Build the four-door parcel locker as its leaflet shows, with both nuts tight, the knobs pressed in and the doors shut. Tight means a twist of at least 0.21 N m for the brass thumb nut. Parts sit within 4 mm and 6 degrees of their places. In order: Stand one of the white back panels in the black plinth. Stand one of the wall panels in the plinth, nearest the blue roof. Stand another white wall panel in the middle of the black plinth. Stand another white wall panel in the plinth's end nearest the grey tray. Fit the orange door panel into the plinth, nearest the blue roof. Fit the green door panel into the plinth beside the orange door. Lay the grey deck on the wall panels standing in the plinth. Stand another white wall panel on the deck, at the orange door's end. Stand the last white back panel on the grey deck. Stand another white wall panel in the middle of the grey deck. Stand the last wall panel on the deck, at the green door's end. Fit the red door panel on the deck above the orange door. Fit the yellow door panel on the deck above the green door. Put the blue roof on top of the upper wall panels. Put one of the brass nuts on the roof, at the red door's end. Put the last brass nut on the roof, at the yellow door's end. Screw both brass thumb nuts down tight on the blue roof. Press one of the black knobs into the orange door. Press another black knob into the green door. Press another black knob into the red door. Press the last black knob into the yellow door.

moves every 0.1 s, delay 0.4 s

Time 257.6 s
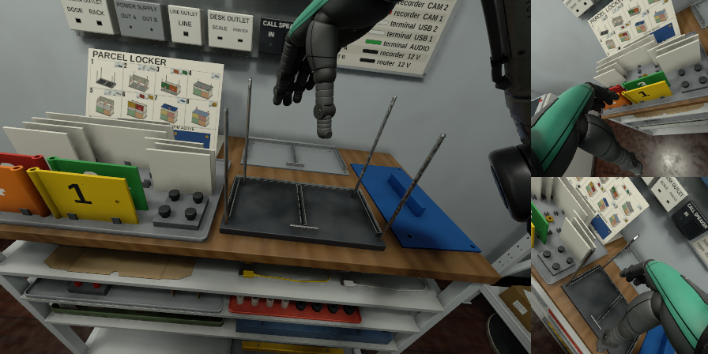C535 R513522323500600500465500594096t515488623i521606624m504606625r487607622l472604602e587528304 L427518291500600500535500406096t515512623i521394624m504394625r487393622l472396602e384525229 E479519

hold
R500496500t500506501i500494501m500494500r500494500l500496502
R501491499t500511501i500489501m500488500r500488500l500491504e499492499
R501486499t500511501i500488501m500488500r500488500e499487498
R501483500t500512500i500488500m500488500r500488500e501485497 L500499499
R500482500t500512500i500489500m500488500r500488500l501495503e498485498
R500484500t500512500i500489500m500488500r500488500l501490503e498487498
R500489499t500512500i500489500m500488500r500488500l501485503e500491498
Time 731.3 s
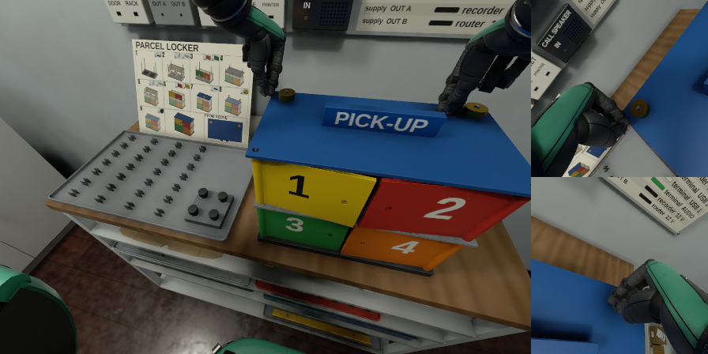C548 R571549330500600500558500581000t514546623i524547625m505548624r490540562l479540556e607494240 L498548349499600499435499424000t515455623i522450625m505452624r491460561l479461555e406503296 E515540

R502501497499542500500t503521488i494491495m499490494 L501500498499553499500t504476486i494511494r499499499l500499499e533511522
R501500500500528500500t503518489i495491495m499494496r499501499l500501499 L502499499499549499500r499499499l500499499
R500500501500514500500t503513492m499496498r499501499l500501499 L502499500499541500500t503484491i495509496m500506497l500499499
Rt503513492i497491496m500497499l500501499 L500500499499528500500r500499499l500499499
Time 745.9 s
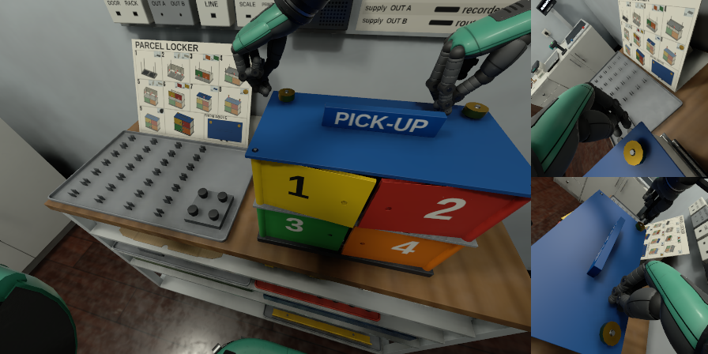C548 R568548329501600499408501538000t516560618i523548624m505542619r490540563l479539557e614514244 L497548349500600500585500447000t516432613i524456622m505460619r490460562l479461556e443487299 E515540

R499500501500555500500r500501497l500501498 L500500500500553500500l500499498
R499499500500555499500 L500500500500553499500i498507497
R500499500500555499500l500501499e475468520 L499500501500552499500i498507496r499499499l500499499e464530497
R500499501500555498500r499501499l500501499 L499500501500552499500i498508496
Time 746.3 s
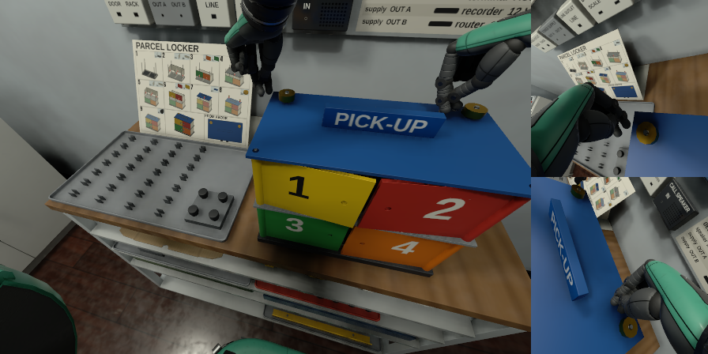C548 R568548328500600499460501592000t512560618i519547623m505541618r491540560l479539554e618509233 L497548349500600500528500404000t515432613i523455622m505460619r491460559l479460553e424489296 E515540

R500499501500555498500e462470532 L499499501499552499500r499498499
R500500500500556498500r499501499l500501499 L499501501499552499500i498507497
R501500500500556499500r500501499l500501499e458482535 L500500502499552499500i497506497
R501500500499555499500r500502499 L500501502499553499500
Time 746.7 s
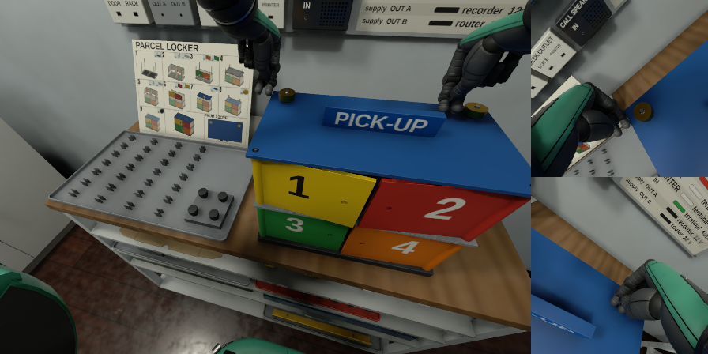C548 R568548328498600499535501594000t512560618i519547623m505540618r491541557l479540552e611498236 L498548349499600500455500410000t515432613i522455622m505460619r490459557l479459551e407499295 E515540

R501499500499554499500 L501500501499553499500e523514521
R500499500499546499500r500501500 L501501500499553499500i498507496
R500499499499535499500 L501500499499551500500
R500500499499519500500 L501500499499544500500e536505518
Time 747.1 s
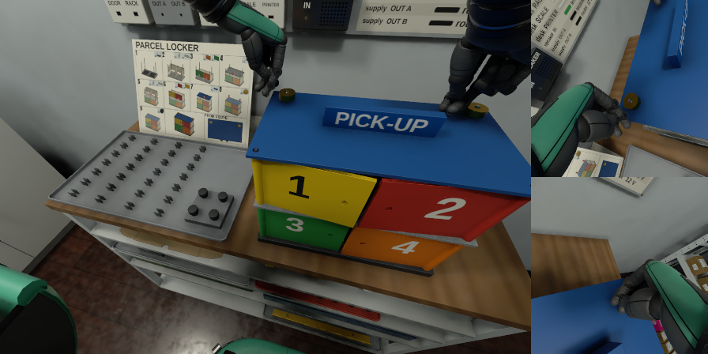C548 R568548328499600501590500543000t512560618i519547623m505540618r490542556l478541551e597488249 L497548349499600500407499463000t515432613i523455622m505460619r490457556l478458551e404509298 E515540

R500500499499507500500 L501499499499534500500
L500499498499519500500i498506497
hold
hold
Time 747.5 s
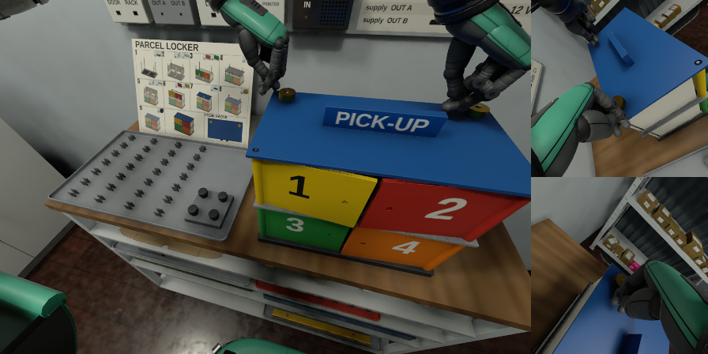C548 R569547328500600500598500480000t512560618i519547623m505540618r490543556l478542551e585488260 L497548349500600501406500535000t515431612i522455621m505460619r490457556l478458551e415514306 E515540

hold
Rt507513492m500500501 Lt503497499
Rt505501498i502496498m501507503r500499502l500499501 Lt502509504i500498500m500494502r500501502l500501501
Rt504477506i504514502m500520507r500499503l501498505 Lt500533511i502483504m500477506r500501504l500501503
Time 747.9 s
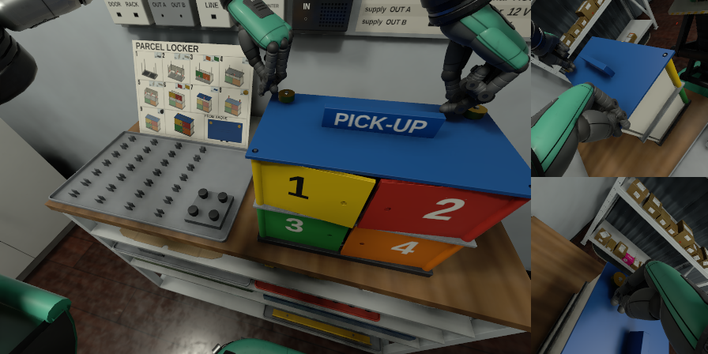C548 R568548328500600500597500474000t512560618i519547623m505540618r490543556l478542551e584489261 L497548349501600500422501562000t515431612i522456621m505460619r490457556l478458551e423515310 E515540

Rt502461507i504529503m500532508r500498508l500499506 Lt499546512i502473504m500465507r501503507l501503506
Rt501462508i503527503m501529508r500499505l501498507 Li501472504r500502508l501502507
Ri503525504m500527509 Lm500467510r500501505
Ri502524505r500500502 Lt498544515r500500502
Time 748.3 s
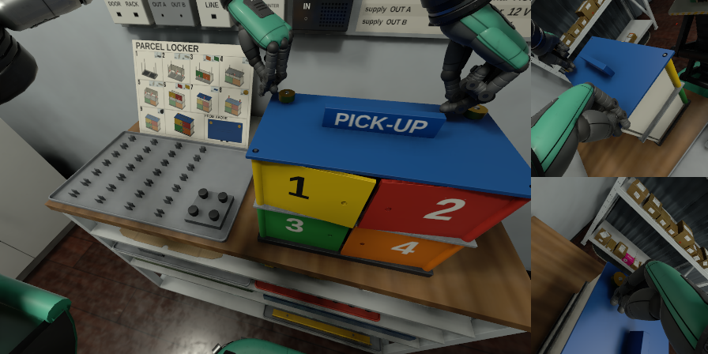C548 R568548328500600500597500474000t514560617i521547623m505541617r490543557l478541551e584489261 L497549349500600500422501562000t515432612i523454622m505459618r490458557l478459552e423515310 E515540

Rt500462511m501525511l500500501 Lm500469511r500500501
Ri502525506r500500502 Lt498543515r500500501
hold
Rr500499501 Lt500539513m500477507
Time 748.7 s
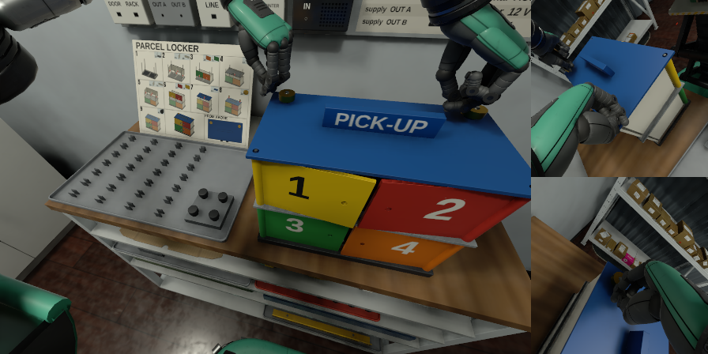C548 R568548328500600500597500474000t515558614i522550619m505545614r490541563l479539559e584489261 L497548349500600500422501562000t517433609i523451620m505457614r490460565l479461559e423515310 E515540

Rr500499501 Lt500520503i500493500m502482504
Lm502481504
Lm502479504
Lm503478504
Lm503476504
